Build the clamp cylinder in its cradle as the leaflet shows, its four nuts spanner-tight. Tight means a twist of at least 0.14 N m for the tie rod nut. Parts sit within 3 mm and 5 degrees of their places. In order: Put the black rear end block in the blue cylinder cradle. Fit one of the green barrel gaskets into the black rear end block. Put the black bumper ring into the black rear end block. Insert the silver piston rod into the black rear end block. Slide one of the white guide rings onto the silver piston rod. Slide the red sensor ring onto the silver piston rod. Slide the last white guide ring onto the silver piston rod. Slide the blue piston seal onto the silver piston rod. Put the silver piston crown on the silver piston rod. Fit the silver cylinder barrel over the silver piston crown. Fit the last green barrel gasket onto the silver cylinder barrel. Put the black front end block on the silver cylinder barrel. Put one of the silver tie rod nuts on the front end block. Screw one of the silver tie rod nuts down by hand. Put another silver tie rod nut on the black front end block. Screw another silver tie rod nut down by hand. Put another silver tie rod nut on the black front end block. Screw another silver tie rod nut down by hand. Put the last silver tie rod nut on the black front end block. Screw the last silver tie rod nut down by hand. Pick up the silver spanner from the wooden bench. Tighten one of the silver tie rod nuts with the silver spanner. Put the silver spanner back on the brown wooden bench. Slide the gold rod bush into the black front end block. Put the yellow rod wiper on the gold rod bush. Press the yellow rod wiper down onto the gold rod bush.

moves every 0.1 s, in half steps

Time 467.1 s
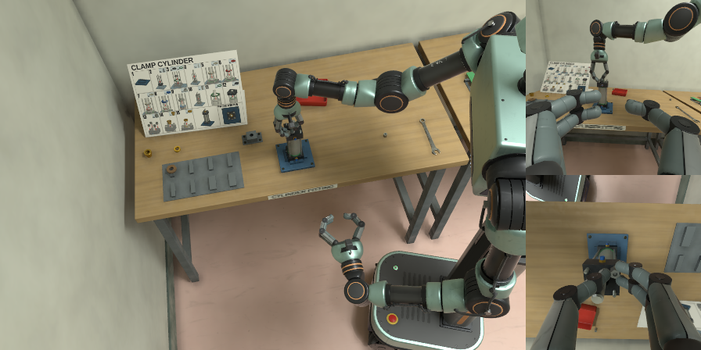C556 R492817501501600500403501475006t500488646i512510647m488510647e569759486 L526809413485491598599498515029t500524629i512477631m488477631e608784343

R502498499501502502500t500500499i500495500m500497500
R502498499501512502500t500500499i500495500m500499499
R504498499500524500500t500504498i500499499m500497498
R504498499500534500500t500509497i500498498m500494497
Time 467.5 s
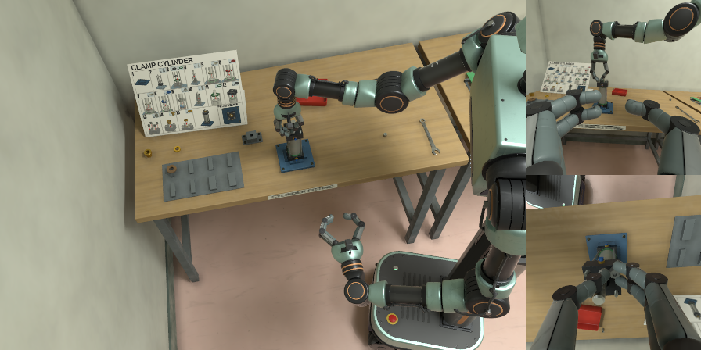C556 R492817501500600500401500486004t500488646i512508647m488509647e570759486 L526809413485491598599498515029t500524629i512477631m488477631e608784343

R504498499500538500500t500510497i500497498m500493498
R502498499500542500500t500508497
R500498500500544500500m500493498
R499498498500542500500i500496498
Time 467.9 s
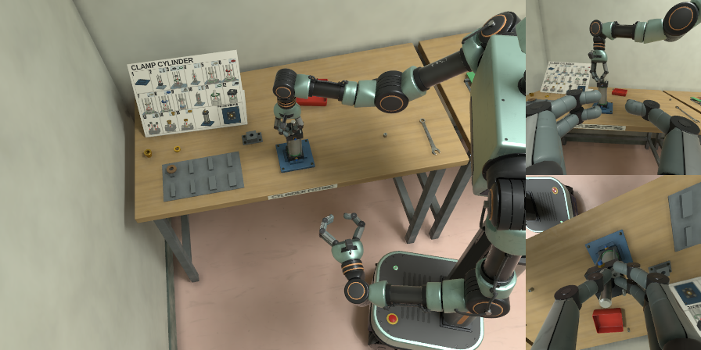C556 R491817500501600500401501517002t500489646i512508646m488508647e569759486 L526809413485491598599498515029t500524629i512477631m488477631e608784343

R502498499500542500500
R502498499500542500500t500508497
R502498499501542502500m500493497
R502498499501544502500
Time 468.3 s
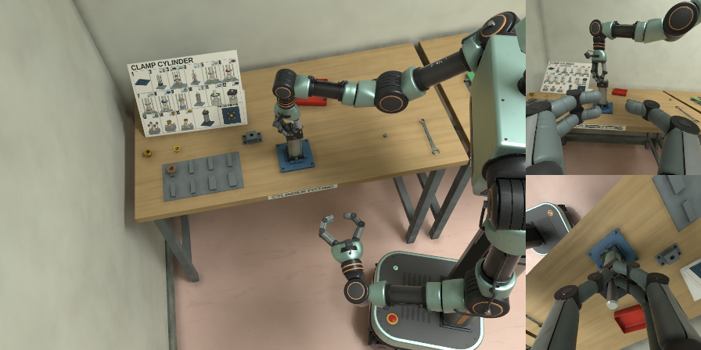C556 R491817500500600500411500546002t500489646i512507646m488508647e569759486 L526809413485491598599498515029t500524629i512477631m488477631e607784343

R502498499500544500500t500509497i500496499
R502498499500542500500
R502498499500538500500t500507498i500497499m500494498
R503500501500524500500t500502499i500499499m500498499
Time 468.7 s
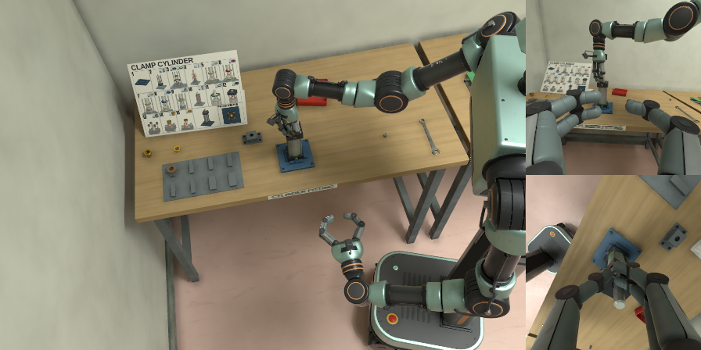C556 R490817500500600500428500570002t500489646i512508646m488509647e569759486 L526809413485491598599498515029t500524629i512477631m488477631e607784343

Rt500499500i500501500m500501500
Rt500498500i500502500m500502500
Rt500497500i500504500m500503500
R504498501t500496499i500505500m500505500
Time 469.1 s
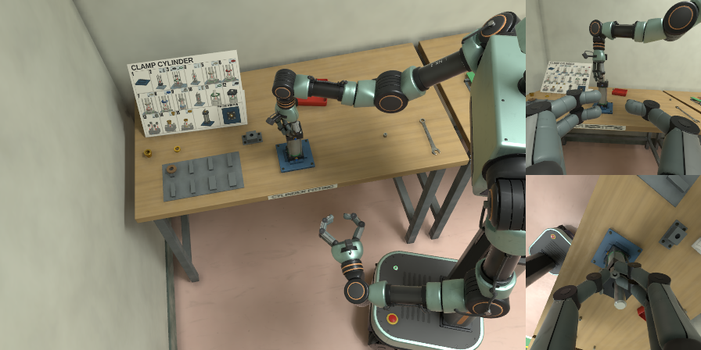C556 R490817500500600500430500571007t500486646i512510646m488511647e569758486 L526809413485491598599498515029t500524629i512477631m488477631e607784343

Rt500496499i500506500m500506499
R504498499t500498499i500506500m500504499
Rt500499500
Ri500501500
R502498499500498500500
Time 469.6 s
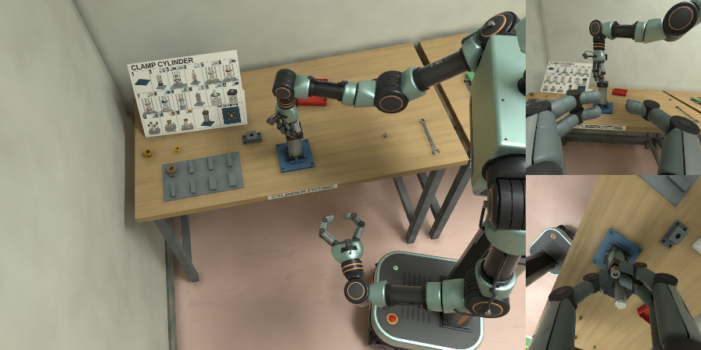C556 R491817500500600500429500571015t500484645i512516646m488515646e569759486 L526809413485491598599498515029t500524629i512477631m488477631e608784343

R502496499498486501500
R503496501498466501500
R503498503500436500500
R503498503501410502500
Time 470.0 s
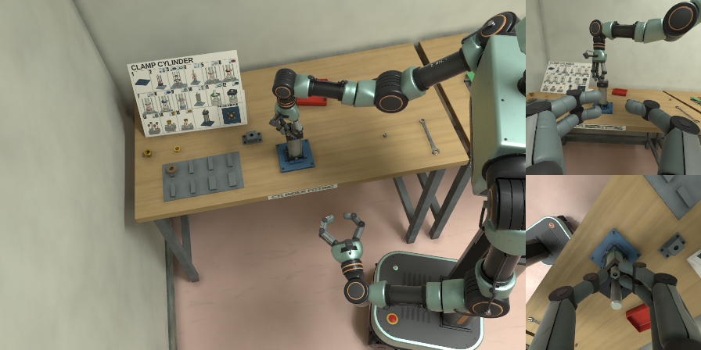C556 R491817500501600500414501551015t500483646i512515646m488515646e569759486 L526809413485491598599498515029t500524629i512477631m488477631e608784343

R503498501501398502500
R504498501500398500500
R503496501500420500500
R503496501500448500500
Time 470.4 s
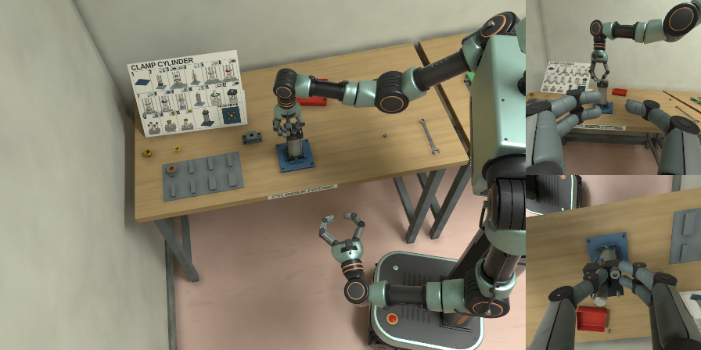C556 R492817501500600500401500486015t500483646i512515646m488515646e570759486 L526809413485491598599498515029t500524629i512477631m488477631e608784343

R503498501500476500500
R502498499500492500500
hold
Rt500504500i500497500m500497500
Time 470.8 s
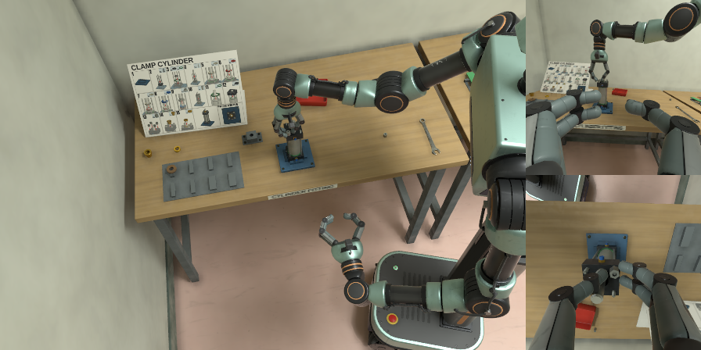C556 R492817501500600500403500474015t500483646i512515646m488515646e570759486 L526809413485491598599498515029t500524629i512477631m488477631e608784343

Rt500505500i500496500m500496500
Rt500505500m500496500
Rt500505500i500496500m500496500
Rt500500499i500496501m500496501
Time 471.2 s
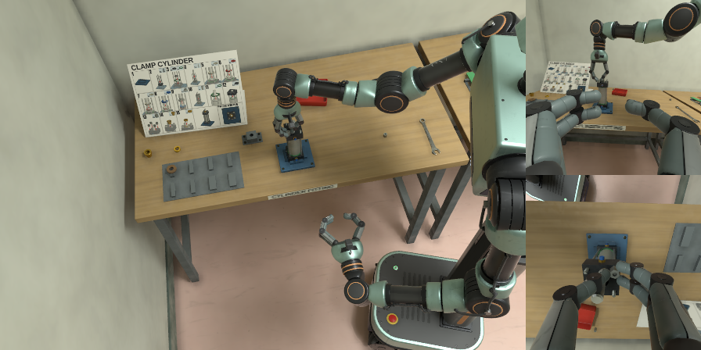C556 R492817501500600500403500475007t500488646i512512646m488512646e570759486 L526809413485491598599498515029t500524629i512477631m488477631e608784343

Rt500499499m500496500
R502498499500502500500i500495500m500495500
R502498499500512500500t500501500i500497500m500499500
R504498499500524500500t500505499i500498499m500497499
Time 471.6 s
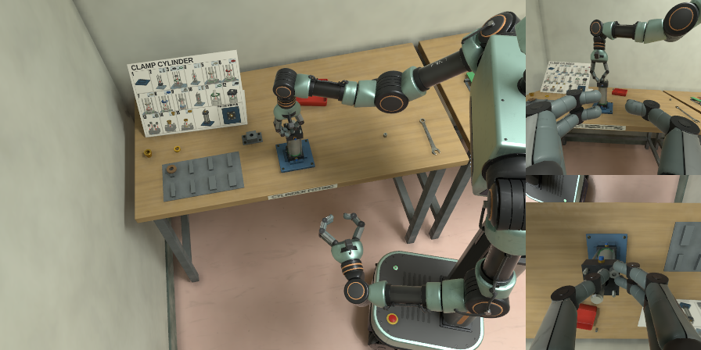C556 R492817501500600500402500478005t500486645i512508647m488509647e569759486 L526809413485491598599498515029t500524629i512477631m488477631e608784343

R506498498500534500500t500508497i500497498m500496498
R506498498500540500500
R504498499500542500500i500496498m500494497
R502500499500542500500t500506498m500493497
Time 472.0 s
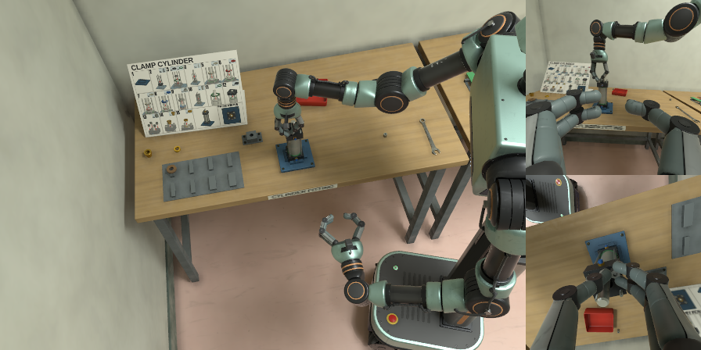C556 R492817500500600500400500505003t500489645i512507646m488509647e570759486 L526809413485491598599498515029t500524629i512477631m488477631e608784343

R502498499500544500500
R502498499500544500500
R502498499500542500500
R502498499500542500500
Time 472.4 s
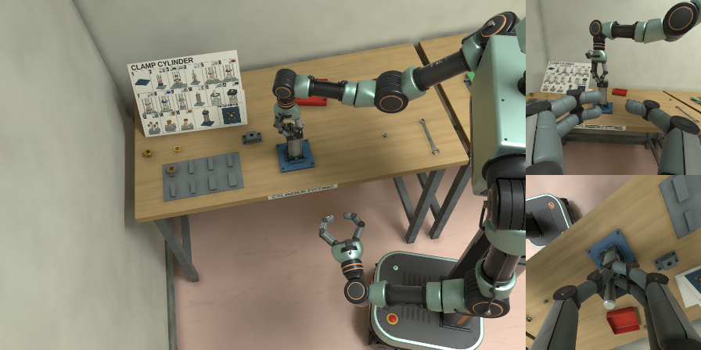C556 R491817500500600500407501536002t500489645i512507646m488509647e569759486 L526809413485491598599498515029t500524629i512477631m488477631e608784343

R502498499500542500500
R502498499500542500500t500507498
R502498499501542502500
R502498499501540502500t500507497
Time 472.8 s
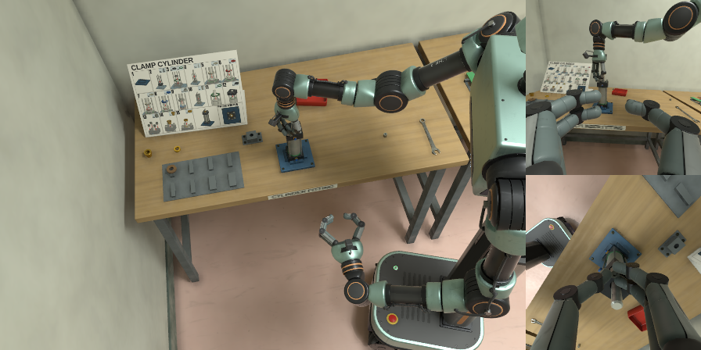C556 R491817500500600500422500563002t500489645i512507646m488509647e569759486 L526809413485491598599498515029t500524629i512477631m488477631e608784343

R502498499500526500500i500496499
Rm500493498
hold
Rt500507497m500492497
Rt500508497
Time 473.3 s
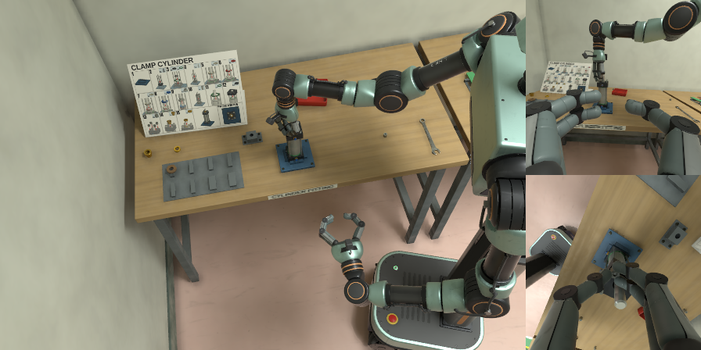C556 R490817500500600500430500571002t500489645i512507646m488508647e569758486 L526809413485491598599498515029t500524629i512477631m488477631e607784343

Ri500495498
hold
R504500501
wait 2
Rt500506498i500497499m500494498
Rt500502499i500499499m500498499
Rt500499500i500501500m500501500
Rt500498500i500502500m500502500
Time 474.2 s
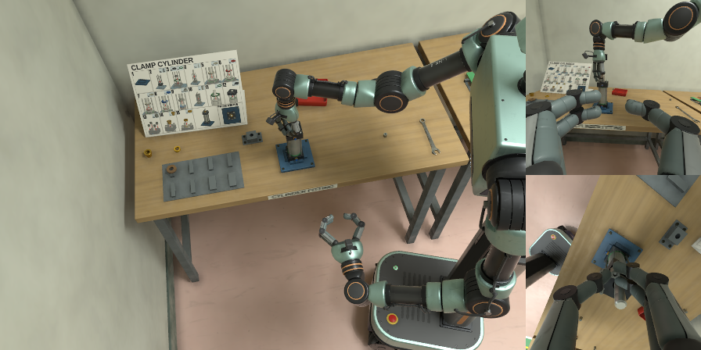C556 R490817500500600500430500571004t500488645i512508646m488510647e569759486 L526809413485491598599498515029t500524629i512477631m488477631e608784343

Rt500497500i500503500m500503500
Rt500496500i500505500m500504500
Rt500496500i500508500m500506500
Rt500498500i500508500
Rm500502499
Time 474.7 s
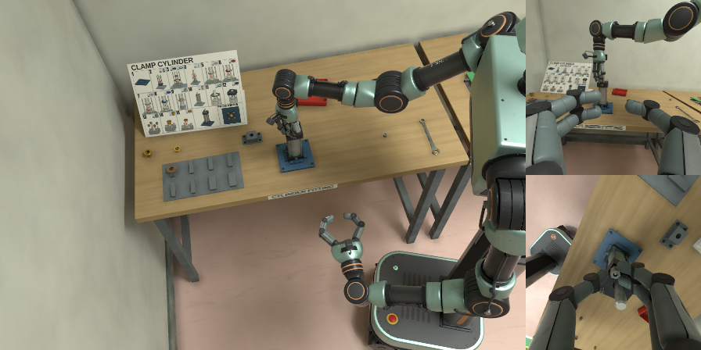C556 R491817500500600500430500571014t500484645i512514646m488515647e569759486 L526809413485491598599498515029t500524629i512477631m488477631e608784343

R502496499i500501500
R502496499500498500500
R502498499500484500500
R502500499500466500500
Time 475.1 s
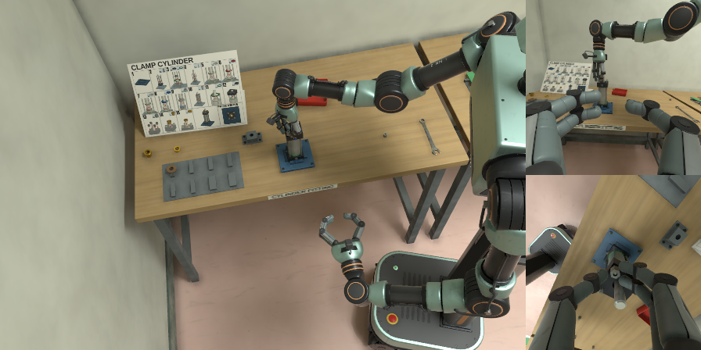C556 R491817500501600500427500568015t500484645i512516646m488515646e569759486 L526809413485491598599498515029t500524629i512477631m488477631e608784343

R504498499500436500500
R504498499500410500500
R504498501500398500500
R505498502498398501500
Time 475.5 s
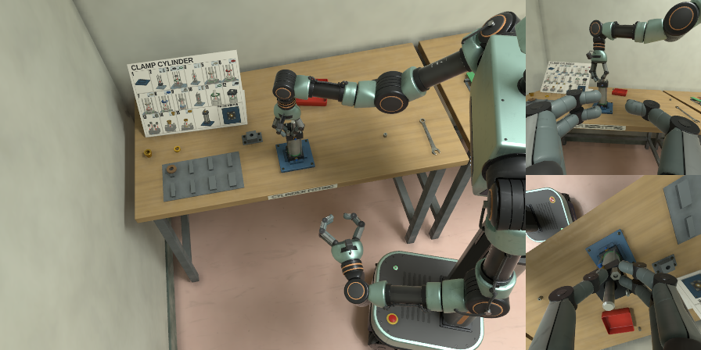C556 R492817500501600500401501516015t500484645i512516646m488515646e569759486 L526809413485491598599498515029t500524629i512477631m488477631e608784343

R503498503498422501500
R503498501500450500500
R503498501501476502500
R503498501501492502500
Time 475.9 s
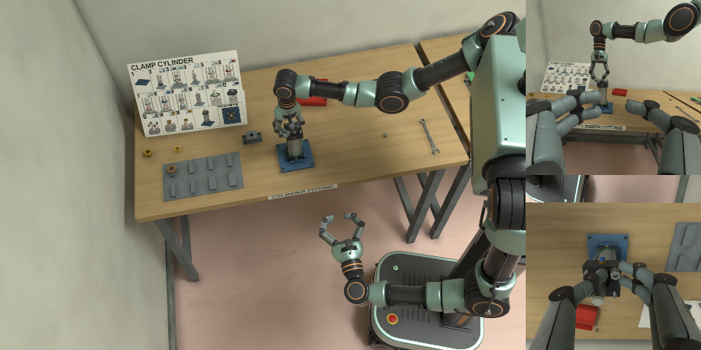C556 R492817501500600500403500475015t500484645i512516646m488515646e570760486 L526809413485491598599498515029t500524629i512477631m488477631e608784343

R503498501
Rt500504500i500497500m500497500
Rt500505500i500496500m500496500
Rt500505500
